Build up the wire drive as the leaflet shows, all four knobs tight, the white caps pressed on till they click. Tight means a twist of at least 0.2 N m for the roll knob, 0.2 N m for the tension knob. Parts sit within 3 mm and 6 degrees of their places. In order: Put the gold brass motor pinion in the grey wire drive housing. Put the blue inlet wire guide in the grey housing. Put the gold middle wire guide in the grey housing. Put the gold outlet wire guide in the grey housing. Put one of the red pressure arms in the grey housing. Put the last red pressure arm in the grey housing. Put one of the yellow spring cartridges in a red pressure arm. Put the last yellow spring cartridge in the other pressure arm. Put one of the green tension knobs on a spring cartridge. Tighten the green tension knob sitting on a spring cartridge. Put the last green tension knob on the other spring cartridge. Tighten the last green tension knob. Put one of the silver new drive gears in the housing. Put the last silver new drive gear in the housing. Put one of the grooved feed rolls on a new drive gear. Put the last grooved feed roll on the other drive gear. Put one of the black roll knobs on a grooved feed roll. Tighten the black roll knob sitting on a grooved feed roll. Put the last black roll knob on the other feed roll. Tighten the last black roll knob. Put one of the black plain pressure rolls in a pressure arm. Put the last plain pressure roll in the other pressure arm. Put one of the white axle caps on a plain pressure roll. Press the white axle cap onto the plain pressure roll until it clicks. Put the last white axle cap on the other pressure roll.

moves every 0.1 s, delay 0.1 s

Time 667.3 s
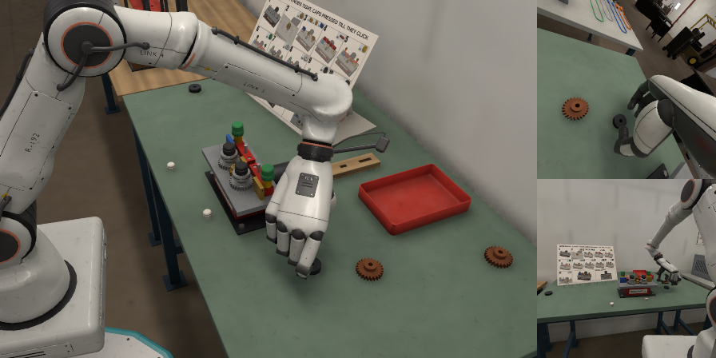C539 R521681412499600501468500405028t523532655i523601657m509562605r486557593l470556585e438570417

R499504500
R499506500
R499506499
R499506499
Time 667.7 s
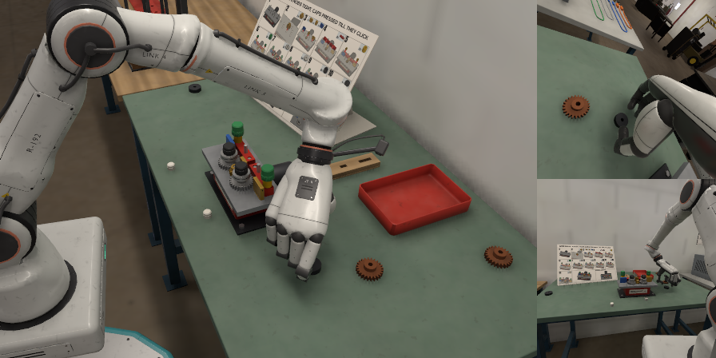C539 R521683413499600501468500405028t523532655i523601657m509562605r486557593l470556585e439571417

R499506499
R499506499
R499506499
R499505499
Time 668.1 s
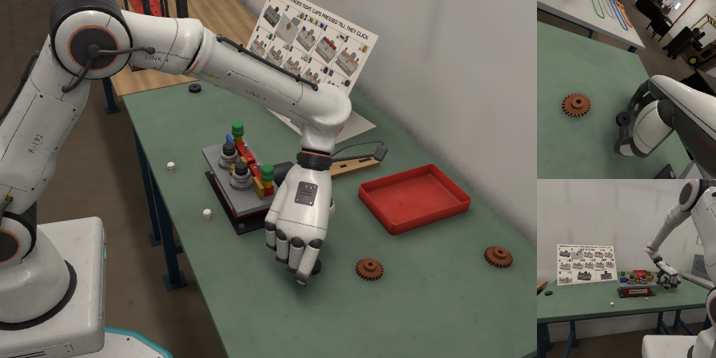C539 R520686412499600501468500405028t523532655i523601657m509562605r486557593l470556585e440571418

R499504500
R500502500
R500501499
hold
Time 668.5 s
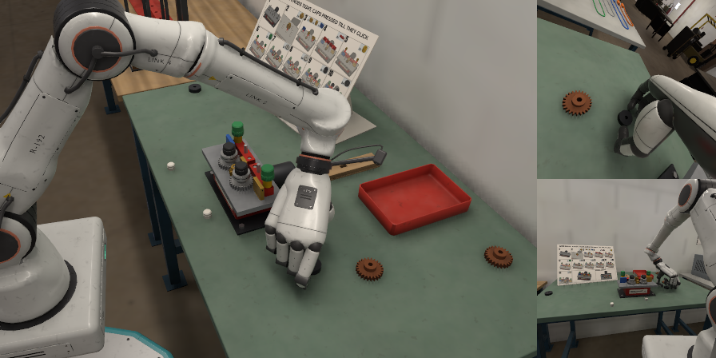C539 R520688413499600501468500405028t523532655i523601657m509562605r486557593l470556585e441572418

hold
hold
R500500500
R500501500
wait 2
Rt501505499i500497500
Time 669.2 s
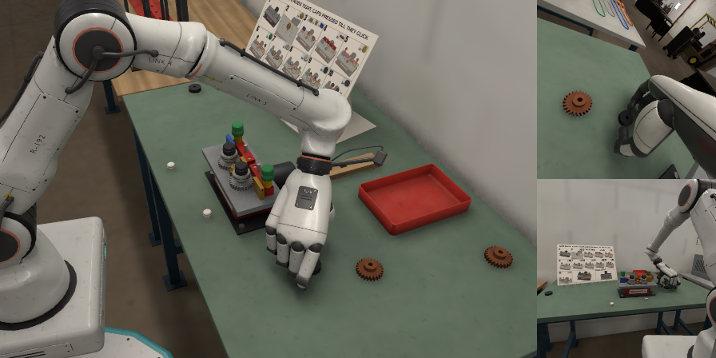C539 R521688412499600500468500405028t523532655i523601656m509562605r486557593l470556585e441572418

Rt501508499i501495500
Rt501507500
Rt500501500i500496500
Rt499497500i500496500
